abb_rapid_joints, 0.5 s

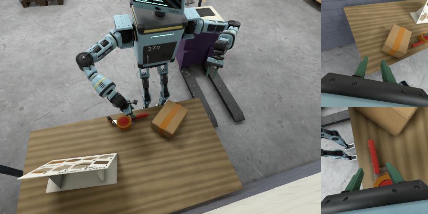R joints 96 61 -103 95 105 -57 -64, 465 -312 106, 1 38 -92, 100 -2 0, 63. L joints 99 77 -78 130 79 -57 22, 449 261 315, 52 -38 -76, -58 -81 0, 36. Torso joints 486. Base. Camera 1065 -351 1115, -49 21 -84, 30 95 5
T_ROB_R: MoveAbsJ [95.7,61.4,-103.2,94.5,105.0,-57.2,-63.8], vmax, fine, tool0;
T_ROB_R: g_MoveTo 62.9;
T_ROB_L: MoveAbsJ [99.3,76.6,-78.4,130.5,79.1,-57.5,21.9], vmax, fine, tool0;
T_ROB_L: g_MoveTo 35.9;
Set_torso [486.0];
Set_base [0.0,0.0,0.0];

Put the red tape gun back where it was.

T_ROB_R: MoveAbsJ [92.6,58.2,-106.4,91.2,104.9,-51.5,-64.9], vmax, fine, tool0;
T_ROB_R: g_MoveTo 53.1;
T_ROB_L: MoveAbsJ [99.6,76.6,-78.2,130.6,79.2,-57.7,22.0], vmax, fine, tool0;
Set_torso [484.8];
Set_base [0.1,0.2,0.0];
